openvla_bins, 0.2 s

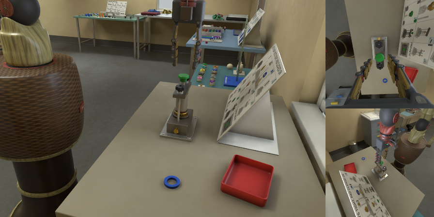R 72 -155 792, -3 90 44, 97 14 -22, 52. Base. Camera 1263, 3 -90 -44

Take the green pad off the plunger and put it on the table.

126 135 132 128 128 128 100 128 128 128
